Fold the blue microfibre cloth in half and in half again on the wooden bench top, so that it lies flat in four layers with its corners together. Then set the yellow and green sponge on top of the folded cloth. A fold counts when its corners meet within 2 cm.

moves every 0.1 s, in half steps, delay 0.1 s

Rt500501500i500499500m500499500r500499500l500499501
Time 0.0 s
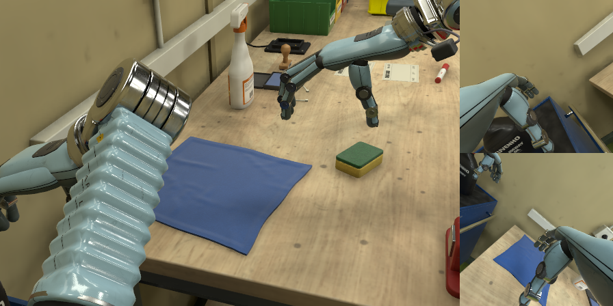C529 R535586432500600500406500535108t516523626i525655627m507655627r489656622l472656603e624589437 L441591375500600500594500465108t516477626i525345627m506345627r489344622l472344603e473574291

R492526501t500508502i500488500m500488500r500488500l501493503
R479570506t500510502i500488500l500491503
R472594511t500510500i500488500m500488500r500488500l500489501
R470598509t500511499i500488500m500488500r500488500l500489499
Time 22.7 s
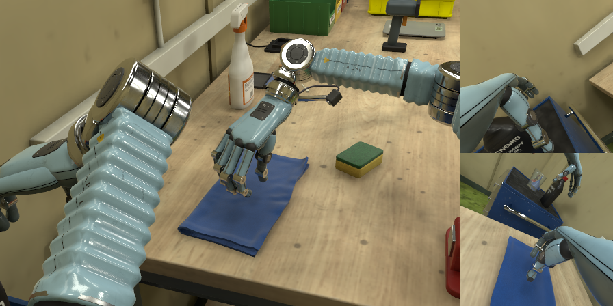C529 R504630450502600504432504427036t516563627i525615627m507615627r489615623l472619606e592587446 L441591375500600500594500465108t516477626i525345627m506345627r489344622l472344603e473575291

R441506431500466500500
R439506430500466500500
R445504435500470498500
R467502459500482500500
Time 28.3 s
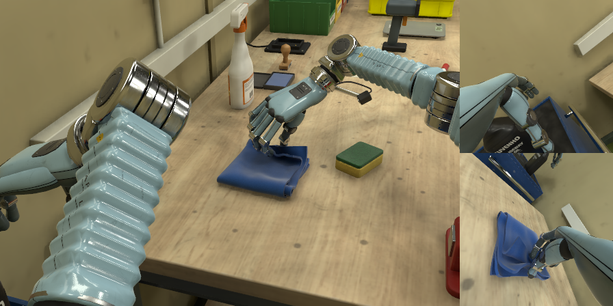C529 R522636500489597523410500457032t516566628i525614627m506614627r489611623l472614607e595590446 L441591375500600500594500465108t516477626i525345627m506345627r489344622l472344603e473575291

R523458529500534500500t500492499m500506500r500509499
R525452517496530499500i500507500m500508500r500509499l500509500e548460490
R532462504488530498500t500496499i500505500
R537472497482530499500t500495500i500505500m500505500r500506500l500506500
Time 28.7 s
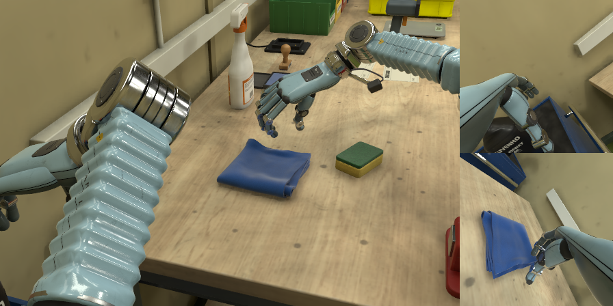C529 R527628504495597522402500478047t516558628i525621627m507622627r489622622l472625607e603583444 L441591375500600500594500465108t516477626i525345627m506345627r489344622l472344603e473575291

R538474493480528498500t500494500i500505500m500505500r500505500l500505500
R528482491484522497500t500495500e529468487
R513492494m500502500e513492494
Re505502497
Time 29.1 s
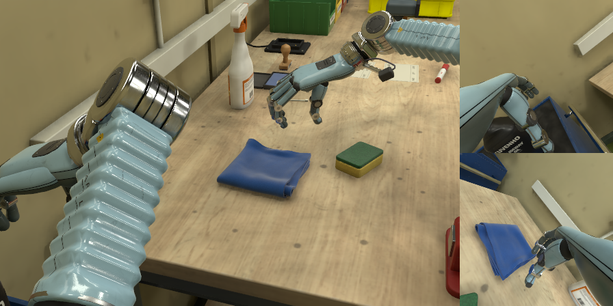C529 R534623502499599511400500497059t516551628i525627628m507627627r489628622l472631607e612574441 L441591375500600500594500465108t516477626i525345627m506345627r489344622l472344603e473575291

hold
hold
R507518493496486499500t500512499i500488500m500488500r500488500l500489499
R513534486492474499500t500504500i500497500m500498500r500494500l500494499
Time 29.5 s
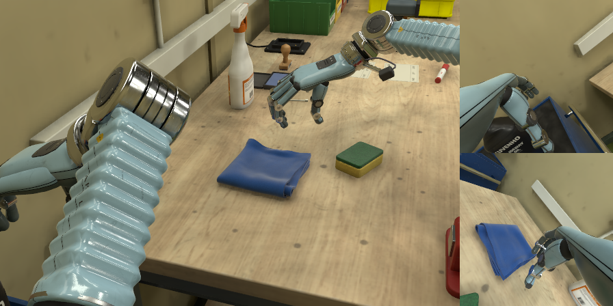C529 R535623502499599510400500495059t516551628i525627627m507627627r489627622l472630607e612574441 L441591375500600500594500465108t516477626i525345627m506345627r489344622l472344603e473575291

R511538486490470498500t500503500i500497500m500497500l500498500
R511540484489468496500t500505500i500495500m500495500r500496500l500496500
R507540483491472496500t500505500i500495500m500495500
R504542487494480497500i500495500m500495500
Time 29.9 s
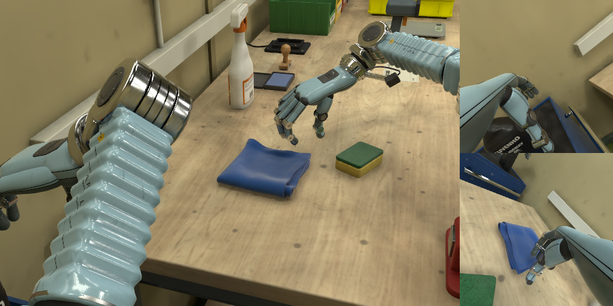C529 R537632499499600502404500472043t516559628i525618628m507619627r489619622l472622606e602584445 L441591375500600500594500465108t516477626i525345627m506345627r489344622l472344603e473575291

R505544493496490497500t500501500m500499500
R503542496t500505499i500495499m500497499r500496500l500496500
R496526497t500503499i500496500m500495500
R494508497500500500500t500503499i500495500m500495500r500495500l500495500
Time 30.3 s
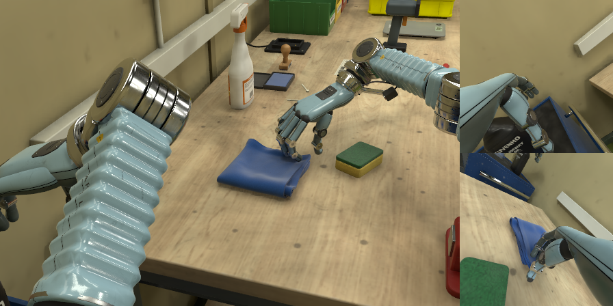C529 R537641497500600500406500466035t516563627i525614627m507615627r489614622l472617606e595591446 L441591375500600500594500465108t516477626i525345627m506345627r489344622l472344603e473575291

R494502497t500504499i500495500m500495500r500495500l500495500
R492502497t500505501i500495500m500495500r500495500l500495500
R492502497t500505501i500495500m500495500r500495500l500495500
R494502497t500505500i500495501m500495501r500495500l500495500
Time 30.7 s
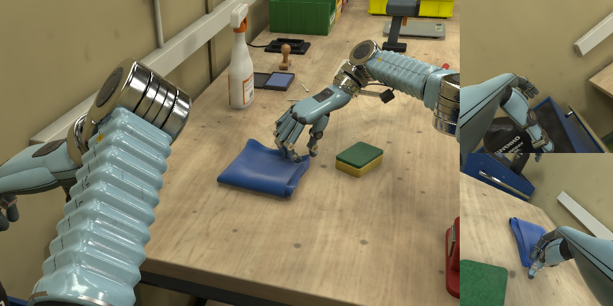C529 R536642497500600500406500466023t516569627i525607627m507608627r489608622l472611606e595592446 L441591375500600500594500465108t516477626i525345627m506345627r489344622l472344603e473575291

R494502497t500505499i500495501m500495501r500495500l500495500
R492502497i500495500m500495500r500495500l500495500
R492502497i500495500m500495500r500495500l500495500
R494502497i500495500m500495500r500495500l500495500
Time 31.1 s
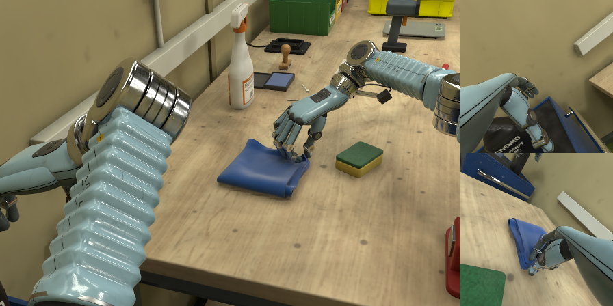C529 R534642496500600500406500466009t516575627i525600627m506601627r489601622l472604606e595592446 L441591375500600500594500465108t516477626i525345627m506345627r489344622l472344603e473575291

R496502497t500505499i500495500m500495500r500495500l500495500
R498498498t500505500i500495500m500495500r500495500l501495500
R495482493i500495500m500495500r500495500l501494500
R488466488t500499500i500495500m500495500r500495500l500495500
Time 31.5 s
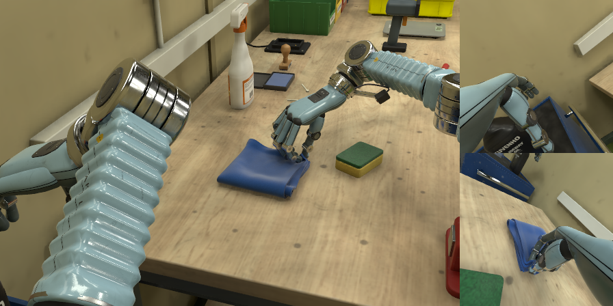C529 R533640495500600500406500466002t516577627i525596627m507596627r489595622l473597606e596591446 L441591375500600500594500465108t516477626i525345627m506345627r489344622l472344603e473575291

R485458483t500498499i500494500m500495500r500495500l500495500
R485460481m500495500
R485464481t501512497i498496498m500499499
R485470481t501519494i497494497m500498498
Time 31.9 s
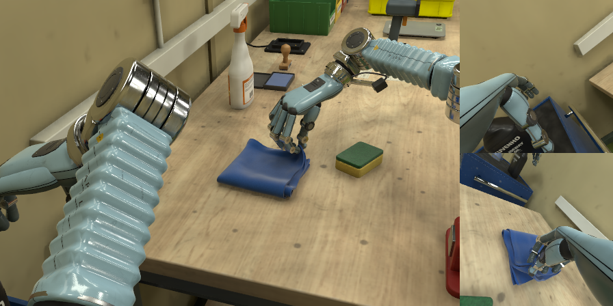C529 R530633492500600500406500466001t516574627i526591628m507591628r489590622l472593606e599586445 L441591375500600500594500465108t516477626i525345627m506345627r489344622l472344603e473575291

R490482488t502523491i497490495m499496497
R497492495t502522491
Rt503519492
hold
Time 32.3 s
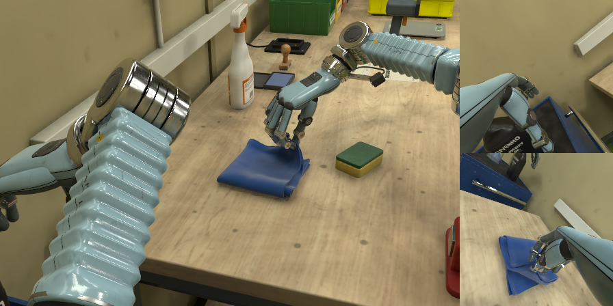C529 R528629490500600500406500466000t515581626i526593627m506594627r489590622l472592606e601583445 L441591375500600500594500465108t516477626i525345627m506345627r489344622l472344603e473575291

hold
R487484494
R474470489
R470464486
R470466486
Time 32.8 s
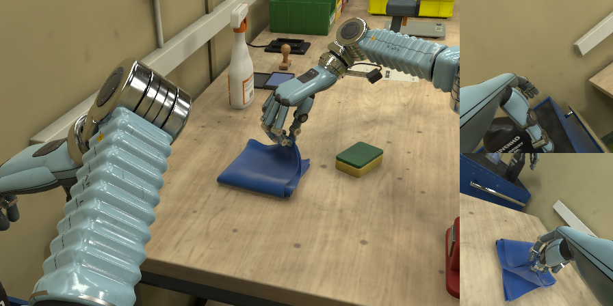C529 R524625489500600500406500466000t515582626i526593627m506594627r489590622l472592606e599581445 L441591375500600500594500465108t516477626i525345627m506345627r489344622l472344603e473575291

R472466487
R474468487
R483480493
hold
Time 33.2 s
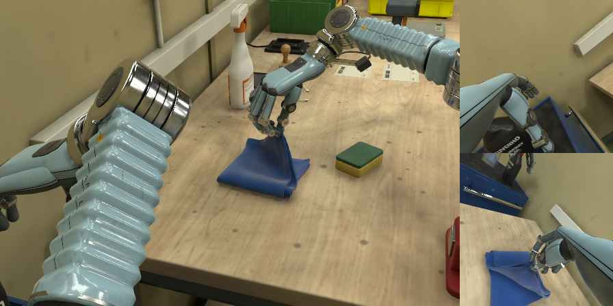C529 R519619486500600500406500466000t515582626i526593627m506594627r489590622l472592606e597580445 L441591375500600500594500465108t516477626i525345627m506345627r489344622l472344603e473575291

hold
hold
hold
R490482486
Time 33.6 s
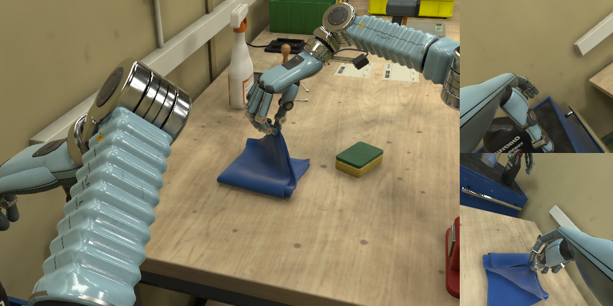C529 R518618486500600500406500466000t515582626i526593627m506594627r489590622l472592606e597580445 L441591375500600500594500465108t516477626i525345627m506345627r489344622l472344603e473575291

R484468475
R489476480
hold
hold
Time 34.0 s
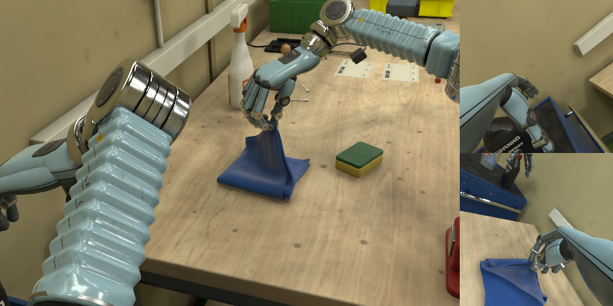C529 R516614483500600500406500466000t515582626i526593627m506594627r489590622l472592606e598577445 L441591375500600500594500465108t516477626i525345627m506345627r489344622l472344603e473575291

R500500500
hold
hold
R500498500
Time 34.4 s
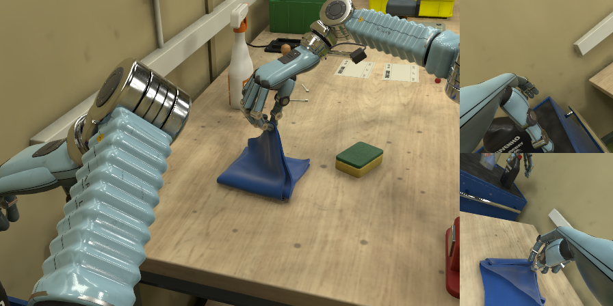C529 R515614483500600500406500466000t515582626i526593627m506594627r489590622l472592606e598577445 L441591375500600500594500465108t516477626i525345627m506345627r489344622l472344603e473575291

R498498500
hold
hold
hold
R515524507
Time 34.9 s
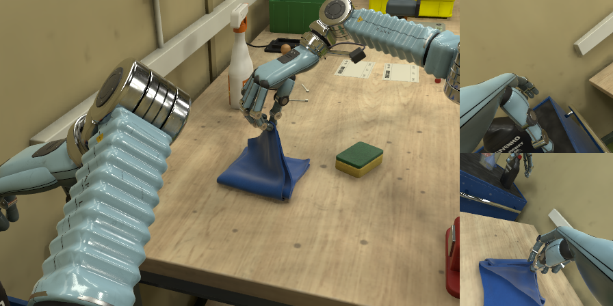C529 R515614483500600500406500466000t515582626i526593627m506594627r489590622l472592606e598577445 L441591375500600500594500465108t516477626i525345627m506345627r489344622l472344603e473575291

R530548516
R535556521
R537554519
R538550517
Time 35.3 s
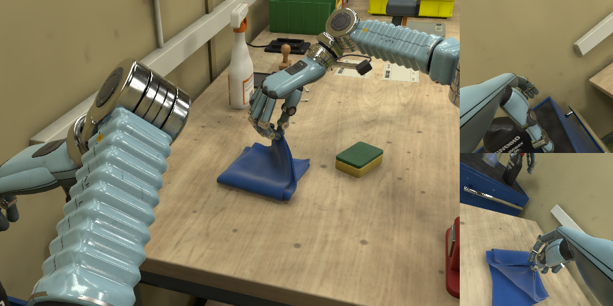C529 R520622486500600500406500466000t515582626i526593627m506594627r489590622l472592606e600580445 L441591375500600500594500465108t516477626i525345627m506345627r489344622l472344603e473575291

R535548519
R531546518
R527544517
R523538516
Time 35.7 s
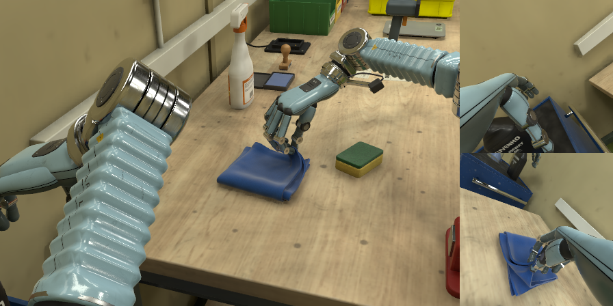C529 R529635490500600500406499466000t515582626i526593627m506594627r489590622l472592606e601586445 L441591375500600500594500465108t516477626i525345627m506345627r489344622l472344603e473575291

R518534513t503517493m500494498l500501500
R518516511t502510496i498494498m500499499r500505501l499505501
R521498510t501504498i499501499m500503500r500508500l500508500
R523484508t501493502i500517500m500514501r500522500l500520500
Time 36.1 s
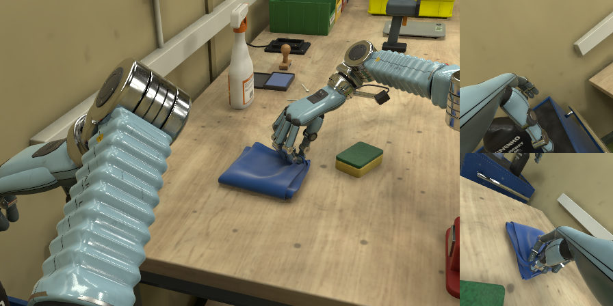C529 R533640493500600500406499466000t515582625i526594628m506594627r489592623l472595607e599589445 L441591375500600500594500465108t516477626i525345627m506345627r489344622l472344603e473575291

R521476506t502482502i500521500m500522501r500518500l500518500
R517462505t502480501i498521499l500516499
R515450505500502500500t500492502i499500500m500501500r500498500l500499499
R516454503500512500500t499491501i499504500m500504500r500508500l501507500
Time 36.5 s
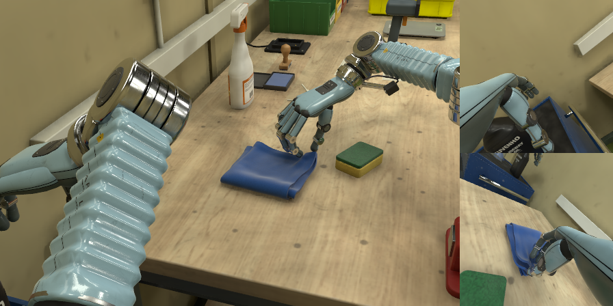C529 R537635495500600500406500466029t517569627i525615627m506614628r489611623l472615607e600586445 L441591375500600500594500465108t516477626i525345627m506345627r489344622l472344603e473575291

R518466501500522500500t499495500i500501500r500508500e553456487
R518472499500524500500t500488499i500514500m500515500r500517500l501512499e556454480
R516474499500524500500t500491499l500509499e550460481
R511482498500516500500l500508500e535476484
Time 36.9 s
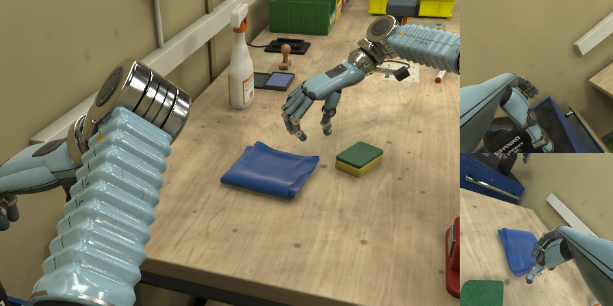C529 R541626496500600500402500479045t516558628i525619628m506620628r489620623l473622606e610577442 L441591375500600500594500465108t516477626i525345627m506345627r489344622l472344603e473575291

R505492497500506500500e515494495
L500500500
Rl500501500
R502500500
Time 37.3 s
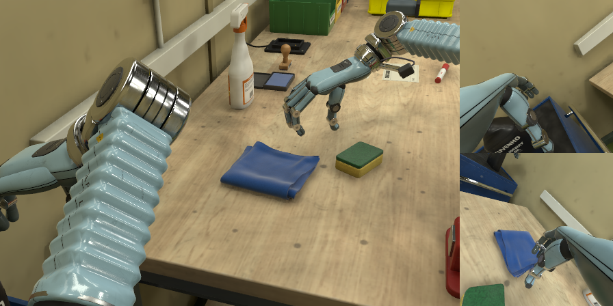C529 R542624496500600500401500487059t516551628i525627628m506627628r489628623l473630606e614574440 L441591375500600500594500465108t516477626i525345627m506345627r489344622l472344603e473575291

hold
R496502499502498500500t500503500i500495500m500495500r500496500l500495500
R482514501510488502500
R467528504515476505500t500503500i500495500r500495500l500495500
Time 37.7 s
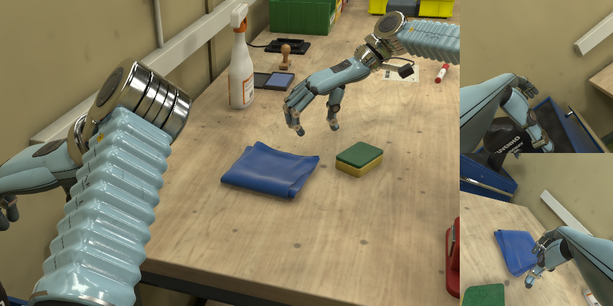C529 R542624496500600501401500486058t516551628i525626628m506626628r489627623l473630606e614574441 L441591375500600500594500465108t516477626i525345627m506345627r489344622l472344603e473575291

R458532507519472506500t500503500
R459532505519472506500
R465532502517476505500t500499500i500499500
R471536501513482504500t500502500i500496500m500498500
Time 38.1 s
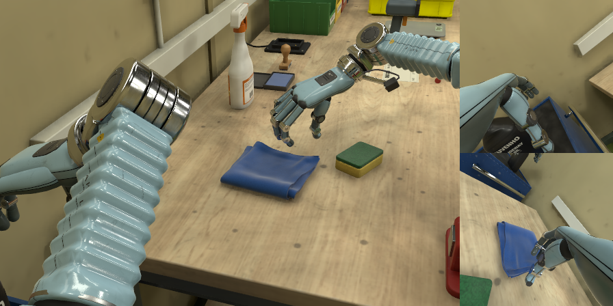C529 R532632498494599515407500464050t516555628i525621628m506622628r489622623l473625606e603585444 L441591375500600500594500465108t516477626i525345627m506345627r489344622l472344603e473575291

R484544501508490503500t500499500i500499500m500499500
R494542501t500504500i500497500m500498500r500497500l500497500
R498524500t500503499i500499499m500497499
R496506497i500496500m500495499r500495500l500495500
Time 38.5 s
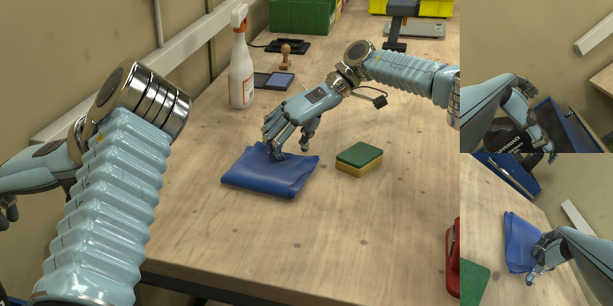C529 R529641498491598519409500458048t516556628i525619628m506621628r489621623l473624606e600590445 L441591375500600500594500465108t516477626i525345627m506345627r489344622l472344603e473575291

R495502495t500503499
R494502497t500505499i500495500m500495500r500495500l500495500 L500500498
R494500497t500505499i500497500m500495500r500496500l500496500
R494500497t500505499i500495500m500495500r500495500l500495500
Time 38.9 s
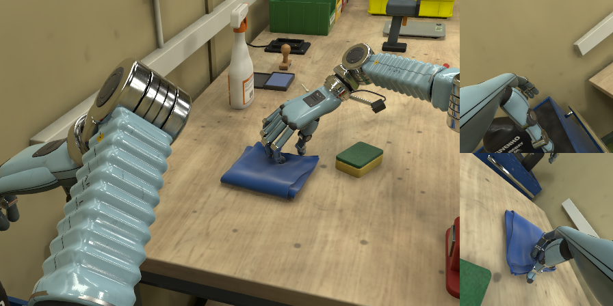C529 R528641497491598519409500458038t516561627i525614627m506616627r489616623l472619606e600590445 L441591375500600500594500465108t516477626i525345627m506345627r489344622l472344603e473575291

R494500497t500505499m500495500r500496499l500496500
R494500497t500505500m500499500r500494499l500494500
R494500497t501512498i499493499m500496499r500494500l500494500
R494500497t501517497i499489498m500494499
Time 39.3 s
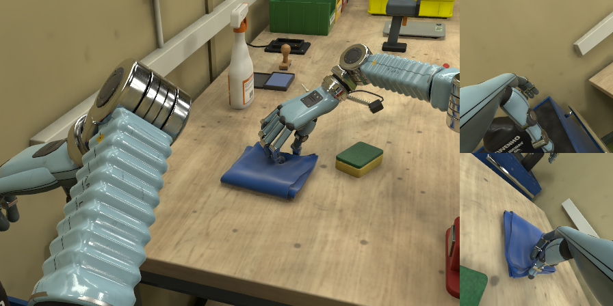C529 R527641497491598519409500458026t516568626i525609627m506611627r489610622l472613606e600590445 L441591375500600500594500465108t516477626i525345627m506345627r489344622l472344603e473575291

R492502497t501517496i499489498m500493499r500496500l500496500
R494502497t501512498i500491499m500494500r500496500l500497500
R494500497t501507497r500496500l500497500
R495498495t501506495i499493499m500497500l500497500
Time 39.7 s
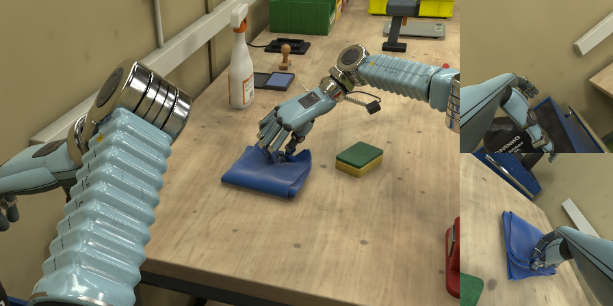C529 R525642496491598519409500458003t517583624i524602626m506604626r489604622l472607606e599591445 L441591375500600500594500465108t516477626i525345627m506345627r489344622l472344603e473575291

R495500495t501511494i499488498m500492499r500493500l500493500
R494500497
hold
R498496498 L500500500
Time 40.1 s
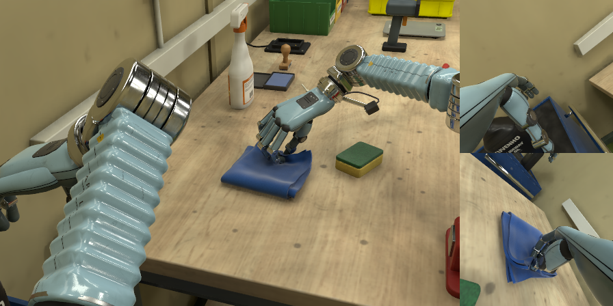C529 R524641496491598519409500458000t516582624i525599626m506600626r489597622l472600606e599590445 L441591375500600500594500465108t516477626i525345627m506345627r489344622l472344603e473575291

R496480491l500499500
R492462486
R491456482
R487458479
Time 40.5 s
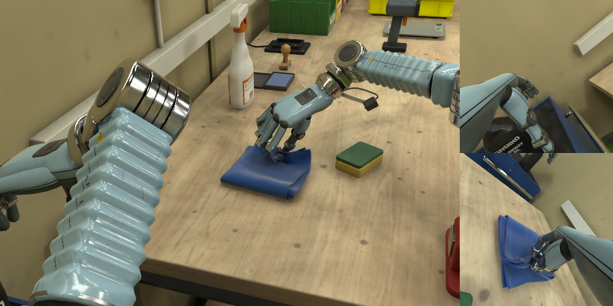C529 R523637494491598519409500458000t516582624i525599626m506599626r489596622l472599606e601588445 L441591375500600500594500465108t516477626i525345627m506345627r489344622l472344603e473575291

R485460481
R487464483
R494478489
hold
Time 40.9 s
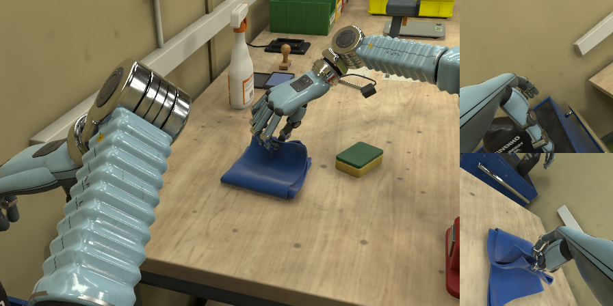C529 R520629490491598519409500458000t516582624i525599626m506599626r489596622l472598606e603581444 L441591375500600500594500465108t516477626i525345627m506345627r489344622l472344603e473575291

hold
R500500500
hold
hold
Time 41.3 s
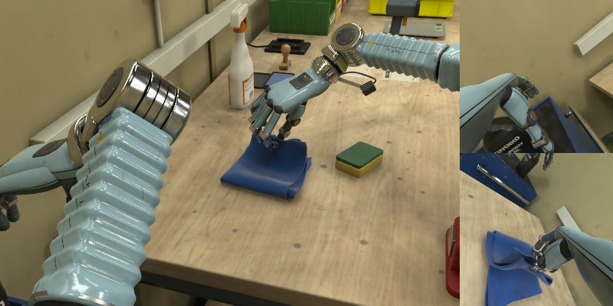C529 R520628490491598519409500458000t516582624i525599626m506599626r489596622l472598606e603581444 L441591375500600500594500465108t516477626i525345627m506345627r489344622l472344603e473575291

hold
R492482488
R482466476
R481462472
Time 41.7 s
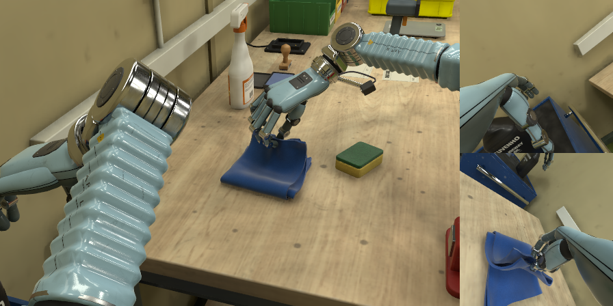C529 R518625488491598519409500458000t516582624i525599626m506599626r489596622l472598606e604578444 L441591375500600500594500465108t516477626i525345627m506345627r489344622l472344603e473575291

R480462474
R480460476
R484468479
R496498501
